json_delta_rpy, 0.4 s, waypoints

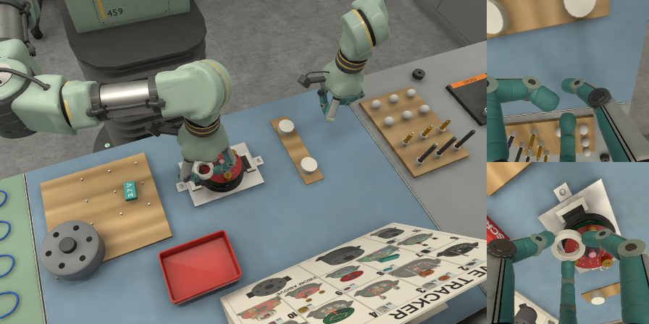R 506 24 89, 0 0 -100, -50 87 0, 37, tips 0 -26 146, 23 14 146, -23 13 145. L 458 358 80, 0 0 -100, -94 -34 -1, 9, tips 0 0 147, 16 -10 108, -16 -10 109. Base. Camera 845 -93 721, -44 27 -86, 40 91 8

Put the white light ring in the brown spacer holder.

{"right": {"position": {"x": 48.4, "y": -138.7, "z": -12.8}, "rotation": {"roll": -0.4, "pitch": 0.3, "yaw": 0.0}, "grip": 0.15, "thumb": {"thumb_x": 0.0, "thumb_y": 7.2, "thumb_z": -2.3}, "index": {"index_x": -8.3, "index_y": -5.1, "index_z": -3.1}, "middle": {"middle_x": 7.8, "middle_y": -4.4, "middle_z": -2.8}}, "left": {"position": {"x": 0.3, "y": -0.4, "z": -0.1}, "rotation": {"roll": 0.1, "pitch": 0.0, "yaw": 0.0}, "thumb": {"thumb_x": 0.0, "thumb_y": -0.4, "thumb_z": 0.0}, "index": {"index_x": 0.0, "index_y": -0.1, "index_z": 0.3}, "middle": {"middle_x": -0.2, "middle_y": -0.3, "middle_z": 0.7}}, "base": {"forward": 0.1, "left": -0.1, "turn_left": 0.0}}
